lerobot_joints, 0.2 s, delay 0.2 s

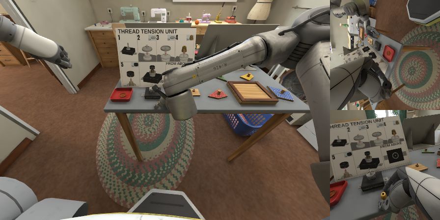R joints 104 38 -89 125 -136 77 -19, 531 71 817, 27 62 -74, 91 -41 0, 16, tips 15 28 134, 17 74 135, 7 47 80, -11 43 72. L joints 133 109 -124 100 -58 57 83, 553 466 982, 64 31 -71, -10 94 32, 12, tips 15 -30 134, 16 -69 135, 7 -49 69, -11 -46 61. Torso joints 480. Base. Head 5 46. Camera 134 9 1180, 69 5 -72, 8 -100 0
{"right_j1.pos": 103.7, "right_j2.pos": 38.5, "right_j3.pos": -88.6, "right_j4.pos": 125.3, "right_j5.pos": -136.5, "right_j6.pos": 76.5, "right_j7.pos": -19.2, "right_grip.pos": 15, "right_thumb_x.pos": 14.8, "right_thumb_y.pos": 28.1, "right_thumb_z.pos": 134.4, "right_index_x.pos": 16.7, "right_index_y.pos": 73.8, "right_index_z.pos": 135.4, "right_middle_x.pos": 6.9, "right_middle_y.pos": 46.7, "right_middle_z.pos": 80.1, "right_ring_x.pos": -10.8, "right_ring_y.pos": 43.5, "right_ring_z.pos": 71.6, "left_j1.pos": 132.5, "left_j2.pos": 109.2, "left_j3.pos": -123.5, "left_j4.pos": 100.2, "left_j5.pos": -58.3, "left_j6.pos": 57.4, "left_j7.pos": 83.1, "left_grip.pos": 12, "left_thumb_x.pos": 15.2, "left_thumb_y.pos": -30.4, "left_thumb_z.pos": 134.2, "left_index_x.pos": 16.5, "left_index_y.pos": -69.3, "left_index_z.pos": 135.4, "left_middle_x.pos": 7.2, "left_middle_y.pos": -48.6, "left_middle_z.pos": 68.6, "left_ring_x.pos": -10.7, "left_ring_y.pos": -46.0, "left_ring_z.pos": 61.1, "t1.pos": 480.3, "forward.pos": 0.0, "left.pos": 0.0, "turn_left.pos": 0.0, "pan.pos": 4.6, "tilt.pos": 45.8}

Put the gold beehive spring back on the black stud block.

{"right_j1.pos": 103.7, "right_j2.pos": 38.7, "right_j3.pos": -88.6, "right_j4.pos": 125.2, "right_j5.pos": -136.4, "right_j6.pos": 76.3, "right_j7.pos": -19.4, "right_grip.pos": 4, "right_thumb_x.pos": 16.5, "right_thumb_y.pos": 36.1, "right_thumb_z.pos": 134.4, "right_index_x.pos": 16.8, "right_index_y.pos": 65.3, "right_index_z.pos": 135.5, "right_middle_x.pos": 6.8, "right_middle_y.pos": 46.3, "right_middle_z.pos": 80.0, "right_ring_x.pos": -10.9, "right_ring_y.pos": 44.0, "right_ring_z.pos": 71.0, "left_j1.pos": 132.5, "left_j2.pos": 109.2, "left_j3.pos": -123.5, "left_j4.pos": 100.2, "left_j5.pos": -58.3, "left_j6.pos": 57.4, "left_j7.pos": 83.1, "left_grip.pos": 0, "left_thumb_x.pos": 13.2, "left_thumb_y.pos": -38.4, "left_thumb_z.pos": 132.1, "left_index_x.pos": 17.5, "left_index_y.pos": -61.1, "left_index_z.pos": 133.3, "left_middle_x.pos": 7.1, "left_middle_y.pos": -48.7, "left_middle_z.pos": 68.9, "left_ring_x.pos": -10.7, "left_ring_y.pos": -45.9, "left_ring_z.pos": 61.1, "t1.pos": 480.3, "forward.pos": -0.1, "left.pos": -0.1, "turn_left.pos": 0.0, "pan.pos": 4.5, "tilt.pos": 45.8}
